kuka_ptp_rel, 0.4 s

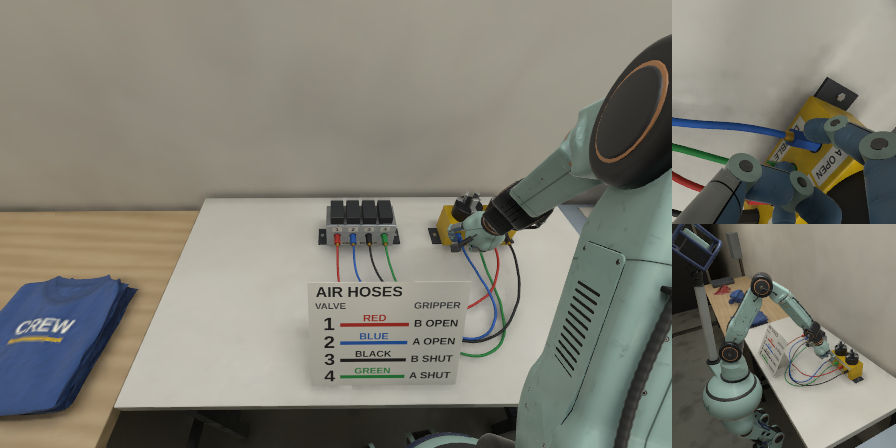R joints 32 23 118 42 16 -58, 437 -248 72, 36 -8 -93, 91 -19 37, 37, tips 0 27 98, 23 13 146, -23 13 146. Torso joints 281. Base. Camera 50 192 670, 66 -15 -74, -22 -98 0

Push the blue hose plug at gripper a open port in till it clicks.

PTP_REL {A1 0.42, A2 -7.45, A3 -3.77, A4 -20.97, A5 12.74, A6 21.08}
GRIP(37.7)
SET_thumb({thumb_x 0.0, thumb_y 1.3, thumb_z 3.2})
